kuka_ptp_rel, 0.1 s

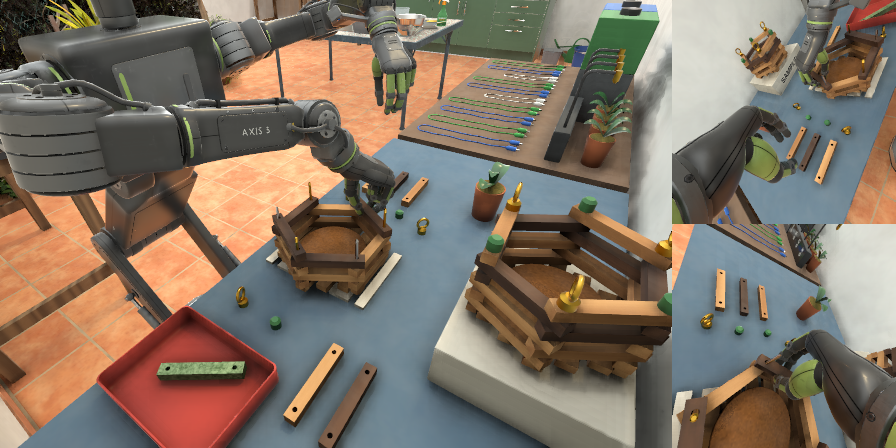R joints 98 12 -103 89 84 -44 24, 488 104 84, -1 -1 -100, 53 85 -1, 8, tips 15 36 123, 24 59 125, 6 60 124, -10 43 56, -22 42 50. L joints 121 86 -102 117 102 -68 -2, 404 327 202, 0 -1 -100, -82 57 0, 34, tips 15 -22 124, 24 -71 125, 7 -71 125, -10 -40 66, -21 -39 60. Torso joints 392. Base. Camera 758 -379 482, -45 64 -62, 83 56 -3

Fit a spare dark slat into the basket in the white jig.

R: GRIP(0.4)
R: SET_thumb({thumb_x -0.5, thumb_y -2.4, thumb_z 1.0})
R: SET_index({index_x 0.9, index_y 1.2, index_z 0.6})
R: SET_middle({middle_x 0.2, middle_y 1.1, middle_z 0.5})
L: PTP_REL {A1 -0.55, A2 0.05, A3 -0.28, A4 0.60, A5 -1.38, A6 0.83, A7 1.76}
L: GRIP(34.5)
